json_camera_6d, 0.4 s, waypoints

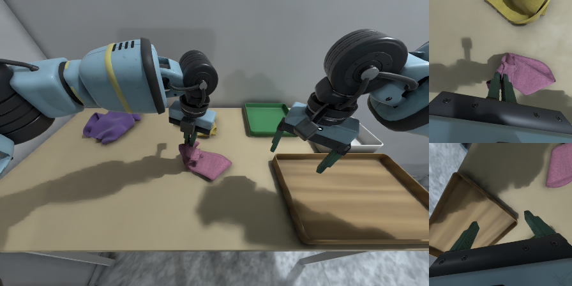R 200 33 350, 0 70 72, -81 -42 41, 99. L -77 -5 444, -20 65 73, 95 31 -1, 6. Base. Head 2 46. Camera 405, 0 -70 -71
{"right": {"position": [0.200, 0.033, 0.350], "rotation": [-0.583, 0.582, -0.567, -0.812, -0.418, 0.406], "gripper": 0.099}, "left": {"position": [-0.077, -0.005, 0.444], "rotation": [0.233, -0.696, 0.679, 0.951, 0.310, -0.008], "gripper": 0.006}, "base": [0.000, 0.000, 0.000], "head": [0.030, 0.797]}

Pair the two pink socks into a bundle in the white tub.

{"right": {"position": [0.200, 0.033, 0.350], "rotation": [-0.583, 0.581, -0.568, -0.812, -0.418, 0.406], "gripper": 0.099}, "left": {"position": [-0.038, 0.006, 0.443], "rotation": [0.252, -0.691, 0.677, 0.915, 0.399, 0.066], "gripper": 0.007}, "base": [0.000, 0.000, 0.000], "head": [0.030, 0.797]}
